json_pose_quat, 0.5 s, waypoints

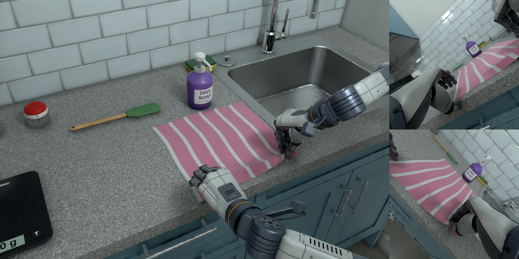R 351 215 34, 2 0 -100, 96 28 2, 0, tips 13 38 124, 18 49 125, 4 48 125, -13 47 121, -28 50 109. L 315 443 29, 60 1 -80, -80 0 -60, 43, tips 15 -18 124, 21 -76 125, 4 -75 125, -13 -76 122, -28 -78 109. Camera -153 733 659, 69 -36 -63, -46 -89 1
{"right": {"position": [0.351, 0.215, 0.034], "rotation": [0.008, 0.602, 0.799, 0.009], "gripper": 0.000, "thumb": [0.013, 0.038, 0.124], "index": [0.018, 0.049, 0.125], "middle": [0.004, 0.048, 0.125], "ring": [-0.013, 0.047, 0.121], "little": [-0.028, 0.050, 0.109]}, "left": {"position": [0.315, 0.443, 0.029], "rotation": [0.227, -0.670, 0.670, -0.223], "gripper": 0.043, "thumb": [0.015, -0.018, 0.124], "index": [0.021, -0.076, 0.125], "middle": [0.004, -0.075, 0.125], "ring": [-0.013, -0.076, 0.122], "little": [-0.028, -0.078, 0.109]}}

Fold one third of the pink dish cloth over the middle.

{"right": {"thumb": [0.017, 0.062, 0.115], "index": [0.019, 0.036, 0.119], "middle": [0.004, 0.044, 0.122], "little": [-0.028, 0.049, 0.109]}, "left": {"position": [0.315, 0.444, -0.007]}}
